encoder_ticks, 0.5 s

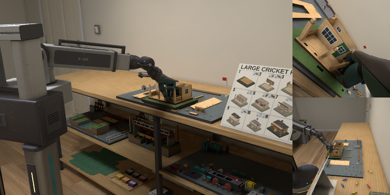R joints 43 79 52 1 -39 -25, 522 -434 66, -9 -24 -97, 92 -40 1, 2, tips 15 39 122, 24 55 121, 6 56 123, -8 29 66, -18 31 58. Torso joints 715. Base. Camera -1060 -1054 550, 87 41 -27, 42 -91 -5
2535,2945,52,2057,1608,1769,2,15,39,122,24,55,121,6,56,123,-8,29,66,-18,31,58,715,0,0,2048

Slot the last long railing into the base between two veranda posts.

2535,2945,52,2057,1608,1769,10,15,35,122,24,60,122,6,60,123,-8,29,67,-17,31,59,715,0,0,2048
